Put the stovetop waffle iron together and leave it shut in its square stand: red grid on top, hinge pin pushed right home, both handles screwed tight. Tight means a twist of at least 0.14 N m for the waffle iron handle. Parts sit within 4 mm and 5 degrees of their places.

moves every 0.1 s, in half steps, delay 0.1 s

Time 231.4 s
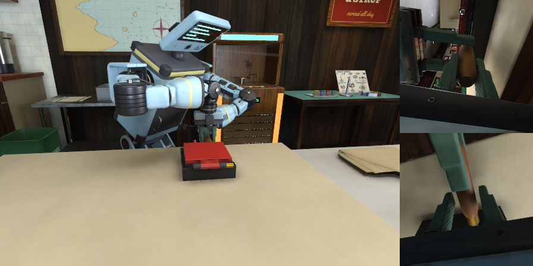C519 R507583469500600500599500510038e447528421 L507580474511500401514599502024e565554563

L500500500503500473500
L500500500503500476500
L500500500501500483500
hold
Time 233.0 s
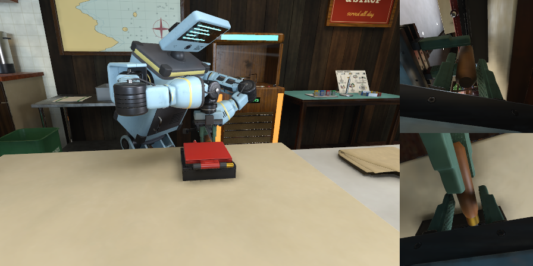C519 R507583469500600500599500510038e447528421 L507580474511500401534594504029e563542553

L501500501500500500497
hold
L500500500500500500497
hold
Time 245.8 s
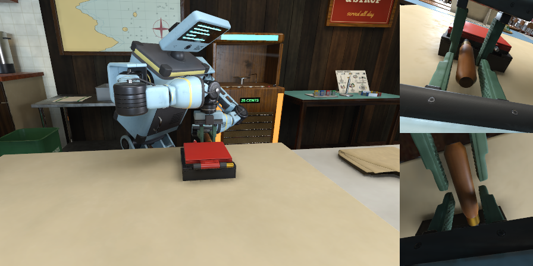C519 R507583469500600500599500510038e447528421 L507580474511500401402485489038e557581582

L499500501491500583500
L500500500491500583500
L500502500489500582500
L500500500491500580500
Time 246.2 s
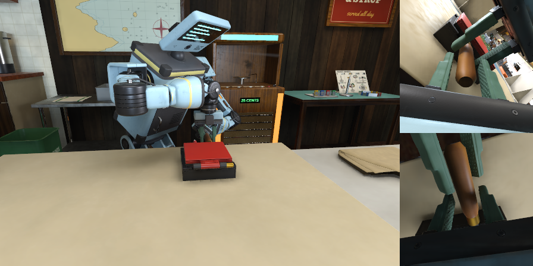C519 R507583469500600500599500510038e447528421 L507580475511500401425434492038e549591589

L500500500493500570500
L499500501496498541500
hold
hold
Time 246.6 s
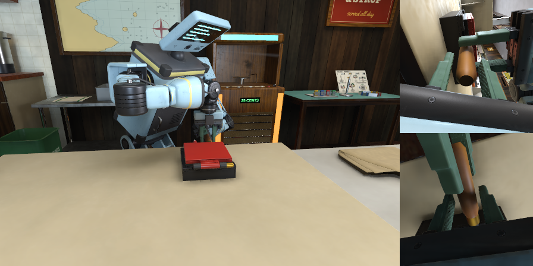C519 R507583469500600500599500510038e447528421 L507580475511500401466406496038e540598593

L501498499
hold
L500500500
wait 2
L500500500500500500497
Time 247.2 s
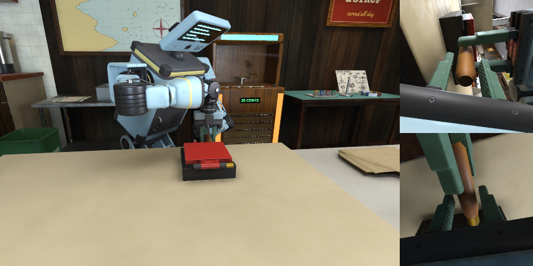C519 R507583469500600500599500510038e447528421 L507580475512500401465406496038e540598593

hold
L500500500500500500497
L500500500500500500497
hold
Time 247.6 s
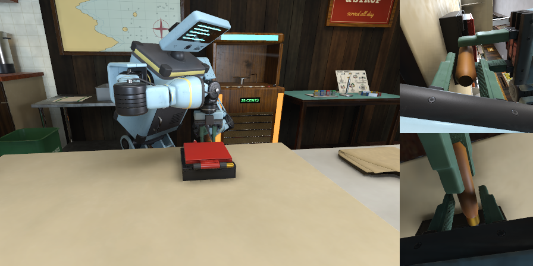C519 R507583469500600500599500510038e447528421 L507580475512500401465406496032e540598593

L500500500500500500497
hold
L500500500500500500497
hold
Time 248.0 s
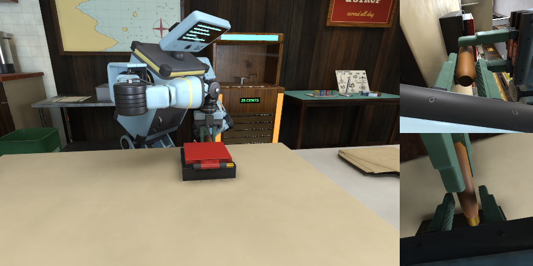C519 R507583469500600500599500510038e447528421 L507580475512500401465406496026e540598593

L500500500500500500497
hold
L500498500500500500497
hold
hold
L500500500500500500497
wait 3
L500500500501500492500
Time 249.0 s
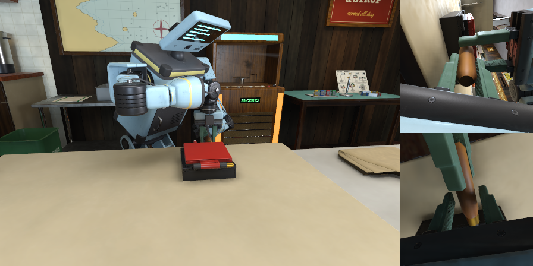C519 R507583469500600500599500510038e447528421 L507580475512500401465406496024e539598593

L500500500504500462500
L500500500507500432500
L500500500509500423497
L501500499509500423500
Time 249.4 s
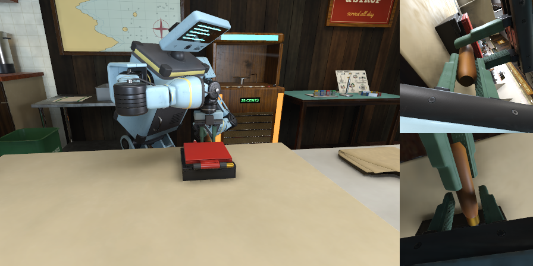C519 R507583469500600500599500510038e447528421 L507580475512500401435424493024e544595591

L501500499507500438500
L501500499507500459500
L500500500505500472500
L500500500503500473500
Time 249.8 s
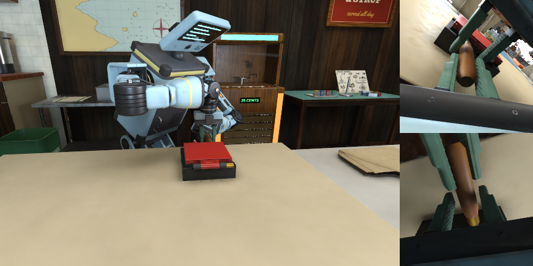C519 R507583469500600500599500510038e447528421 L507580475511500401411456490024e551589587

L500500500500500506500
hold
hold
hold
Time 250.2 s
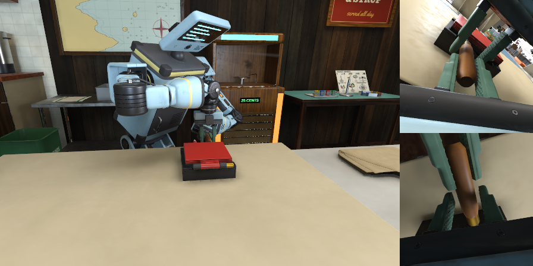C519 R507583469500600500599500510038e447528421 L507580475511500401410457490024e551588587

hold
L500500500500500500514
hold
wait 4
L500500500499500511500
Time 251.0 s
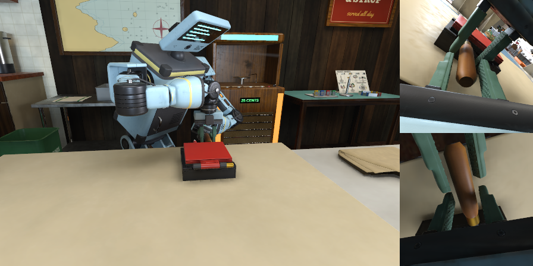C519 R507583469500600500599500510038e447528421 L507580475511500401410457490038e552588587

L500500500495500542500
L499498499493500570500
L497500500492500582500
L499500501491500583500
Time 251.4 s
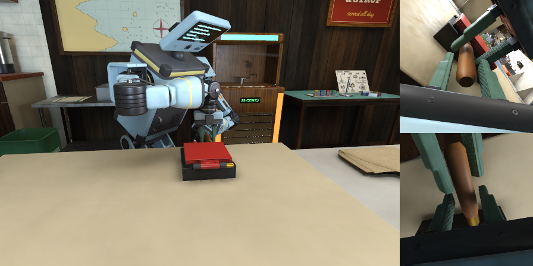C519 R507583469500600500599500510038e447528421 L507580475511500401427432492038e547593590

L500500500491500583500
L500498500491500580500
L500500500494500556500
L500500500497500524500
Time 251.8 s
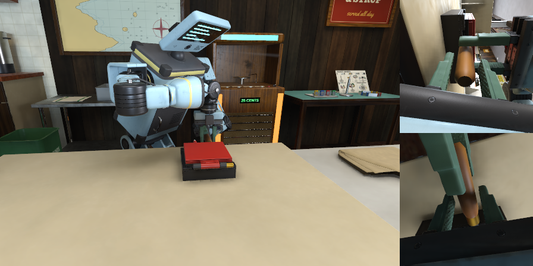C519 R507583469500600500599500510038e447528421 L507580475511500401482402498038e535601595

hold
hold
L499502501
hold
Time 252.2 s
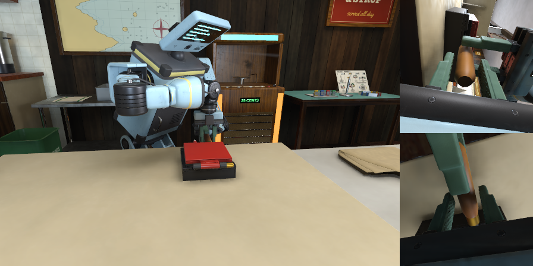C519 R507583469500600500599500510038e447528421 L507580475511500401493400499038e533602596

hold
L500500500500500500497
hold
L500500500500500500497
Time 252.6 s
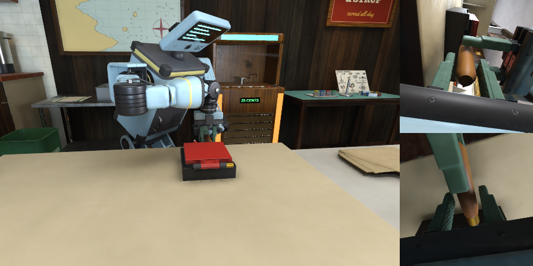C519 R507583469500600500599500510038e447528421 L507580475511500401493400499035e532602596

hold
L500500500500500500497
hold
L500500500500500500497
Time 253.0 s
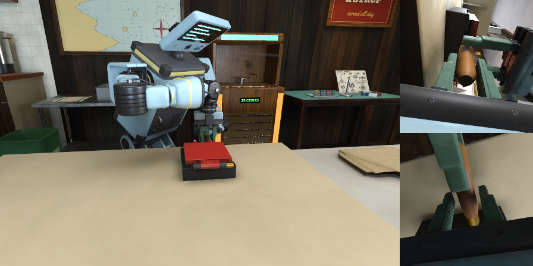C519 R507583469500600500599500510038e447528421 L507580475511500401493400499029e532602596

hold
L500500500500500500497
hold
L500498500500500500497
